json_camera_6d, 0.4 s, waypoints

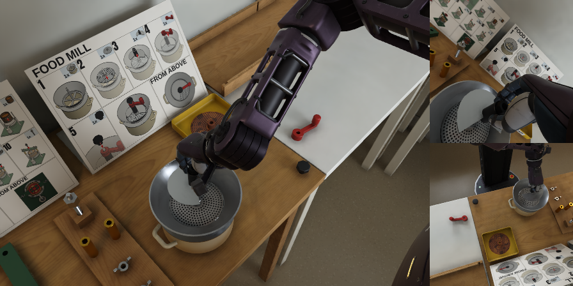R -40 56 699, -1 60 80, -69 -59 43, 18, tips 13 23 104, 20 54 105, 5 53 105, -8 36 47, -18 35 43. Base. Camera 804, 0 -61 -79
{"arm": {"position": [-0.040, 0.056, 0.699], "rotation": [-0.727, 0.544, -0.419, -0.686, -0.589, 0.427], "gripper": 0.018, "thumb": [0.013, 0.023, 0.104], "index": [0.020, 0.054, 0.105], "middle": [0.005, 0.053, 0.105], "ring": [-0.008, 0.036, 0.047], "little": [-0.018, 0.035, 0.043]}, "base": [0.000, 0.000, 0.000]}

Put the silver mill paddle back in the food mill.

{"arm": {"position": [-0.040, 0.060, 0.704], "rotation": [-0.729, 0.543, -0.418, -0.685, -0.589, 0.430], "gripper": 0.004, "thumb": [0.015, 0.043, 0.097], "index": [0.018, 0.042, 0.102], "middle": [0.005, 0.044, 0.101], "ring": [-0.008, 0.036, 0.048], "little": [-0.018, 0.035, 0.043]}, "base": [0.000, 0.000, 0.001]}
